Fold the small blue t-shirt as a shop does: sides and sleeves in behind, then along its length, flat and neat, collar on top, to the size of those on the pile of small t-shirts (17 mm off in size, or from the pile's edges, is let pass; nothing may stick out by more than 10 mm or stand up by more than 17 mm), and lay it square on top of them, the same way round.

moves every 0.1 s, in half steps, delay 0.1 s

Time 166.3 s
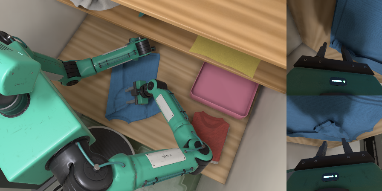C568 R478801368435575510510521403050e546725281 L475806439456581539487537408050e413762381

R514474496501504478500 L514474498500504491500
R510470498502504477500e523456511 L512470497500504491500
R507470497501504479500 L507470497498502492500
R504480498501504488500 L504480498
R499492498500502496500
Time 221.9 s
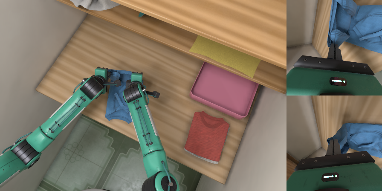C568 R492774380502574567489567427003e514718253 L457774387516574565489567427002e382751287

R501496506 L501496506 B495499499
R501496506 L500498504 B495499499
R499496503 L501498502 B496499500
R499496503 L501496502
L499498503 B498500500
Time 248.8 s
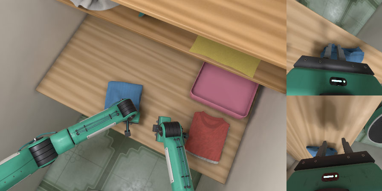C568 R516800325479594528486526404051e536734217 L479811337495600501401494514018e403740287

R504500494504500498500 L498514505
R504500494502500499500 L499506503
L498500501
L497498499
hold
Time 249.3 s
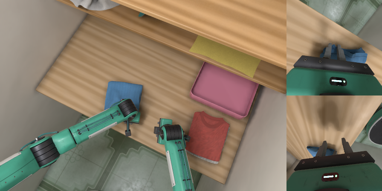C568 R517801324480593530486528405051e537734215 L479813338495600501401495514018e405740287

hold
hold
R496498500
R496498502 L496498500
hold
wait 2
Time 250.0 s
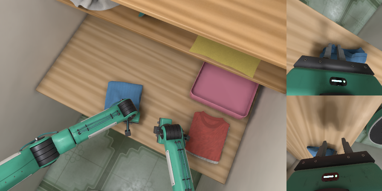C568 R517801325480593530487528405051e537734216 L479813338495600501401495514018e404740287

hold
L498502496
L497506499
L497506499
L497506499
R497498499
hold
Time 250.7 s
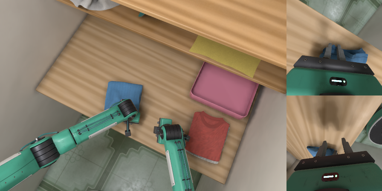C568 R517800324480593530487528405051e537734216 L479814338495600501401495514018e405739287

hold
hold
L496506497498500501497
hold
L495504498
L495504498
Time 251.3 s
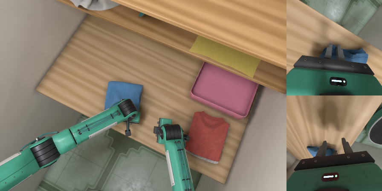C568 R516801324480593530487528405051e537734216 L479814338495600501401495514015e405739287

L495504498500500500497
L495504498501500502496
hold
hold
L495504498500500500497
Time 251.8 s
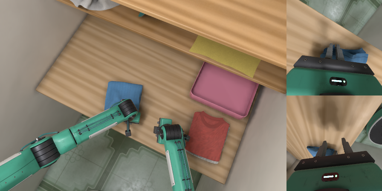C568 R517801324480593530487528405051e537734216 L479814338495600501401495514011e405739287

hold
L495504498500500500497
hold
hold
hold
L496504500
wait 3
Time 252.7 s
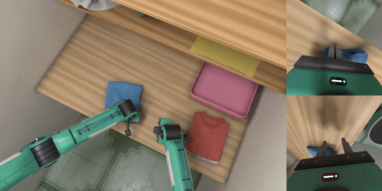C568 R517801324480593530487528405051e537734216 L479814338495600502401495514003e405739287

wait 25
L495506498
hold
L495504498
hold
hold
hold
hold
hold
hold
hold
hold
hold
hold
hold
hold
hold
hold
hold
hold
hold
hold
hold
hold
hold
hold
L496496495498502501500
L492496493
L490498489498504501500
L491496485498504501500
L489496481500506500500
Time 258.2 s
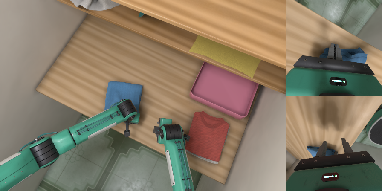C568 R517801325480593530487528405051e537734216 L478814337494600500402494517003e403741287

L488498479500506500500
L486498480500506500500
L488496479500508500500
L488498479500508500500
L488498479499506498500
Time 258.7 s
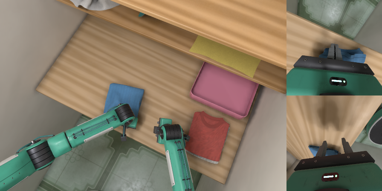C568 R517801324480593530487528405051e537734216 L476813331494600501403494523003e397745285

L488498479499506498500
L489500481498508501500
L490498483
L490498483500506500500
L491498485
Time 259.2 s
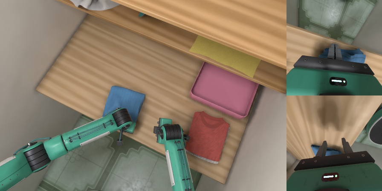C568 R516801324480593530487528405051e537734216 L473813327495600501404495528003e394748284

L491498486500504500500
L496498491
hold
hold
L497498499
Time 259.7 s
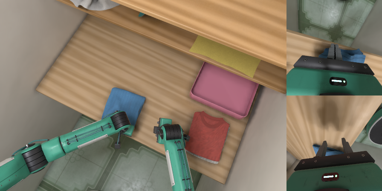C568 R517801325480593530487528405051e537734216 L472813324495600501405494531003e391749283

hold
L496498497
L496498491502502499500
L496498486
L496496482499504498500
L495496480
L495498480500504500500
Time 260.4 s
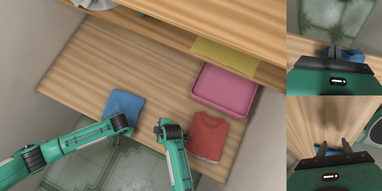C568 R516801325480593530487528405051e537734216 L472813322495600501406495533003e389750282

L495496480
L494496478500504500500
L494498478
L494500478500504500500
L495498480
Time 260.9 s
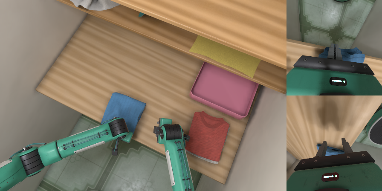C568 R516801324480593530487528405051e537734216 L470813316495600502407495536003e386753280

L496498482500502500500
L498498486500502500500
L496498491500502500500
hold
hold
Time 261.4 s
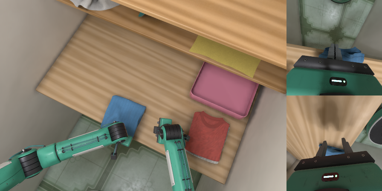C568 R517801324480593530487528405051e537734216 L470813313495600502408495538003e385754279

hold
hold
R496496497 L499498498500500500507
R491490495498508496500
R485486492494514492500 L498498496500500500507
R481484491493516490500 L496498495
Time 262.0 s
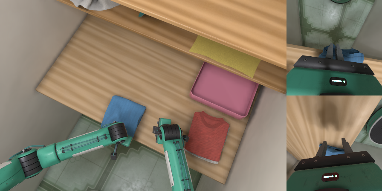C568 R515799324484594529482526405051e537734216 L470813312495600502408495538016e385754279

R479482492493518490500 L495498494
R481482491492518488500 L491498491499496498500
R481484491492518488500 L487494486498494496500
R478484491492518488500 L483494484498492496500
R477484489492518488500 L483494482498492496500
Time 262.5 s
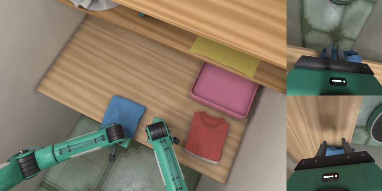C568 R511796322497597525470523407051e536734217 L468812310497600501406497535016e383755278

R475484490492518488500 L483494484498492496500
R478484491492518488500 L485492487500492496500
R478486491492518488500 L485494492499490494500
R478488491490518489500 L485494496497490493500
R477488489490516489500 L481494498497490493500
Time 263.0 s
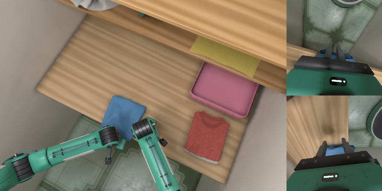C568 R504792319513598516455520413051e531734223 L464811307502600499403502526016e375758274

R475488490493514490500 L478492499498490492500
R475490490493514490500 L476492500499490489500e471510485
R475490490493514490500 L474492501499490489500
R477492489494510492500 L471492505499490489500
R478494491495508494500 L469492506500490487500
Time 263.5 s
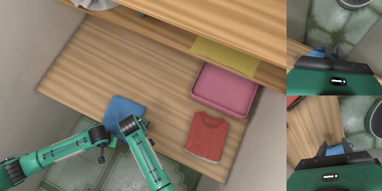C568 R498789317523597507447519418051e526734228 L457809308512599499402512517016e366760270

R478496491497506493500 L468492506500490487500
R477496489497504493500 L467492509499490485504
R477498489497502495500 L464492508499490485500
R478500491498502496500 L462492509501488484507
R477502489500502496500 L463492511501488484500e453504476
